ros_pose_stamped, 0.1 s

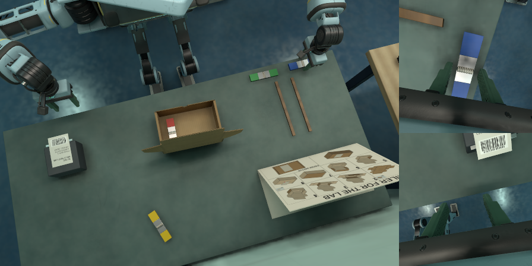R 380 -395 963, 17 0 -99, -2 -100 0, 62. L 388 551 818, 0 -9 -100, -100 1 0, 46. Base. Camera 805 -29 1986, -20 6 -98, 26 97 1
right_pose: {position: {x: 0.3797, y: -0.3954, z: 0.9628}, orientation: {x: -0.996, y: 0.008, z: -0.085, w: 0.001}}
right_gripper: {position: 0.0623}
left_pose: {position: {x: 0.3877, y: 0.5509, z: 0.8180}, orientation: {x: 0.702, y: -0.711, z: 0.033, w: 0.029}}
left_gripper: {position: 0.0465}
base: {forward: 0.0000, left: 0.0000, turn_left: 0.000}

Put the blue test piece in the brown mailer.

right_pose: {position: {x: 0.3795, y: -0.3953, z: 0.9627}, orientation: {x: -0.996, y: 0.009, z: -0.085, w: 0.001}}
left_pose: {position: {x: 0.3877, y: 0.5509, z: 0.8160}, orientation: {x: 0.702, y: -0.710, z: 0.033, w: 0.029}}
base: {forward: 0.0000, left: 0.0002, turn_left: 0.000}
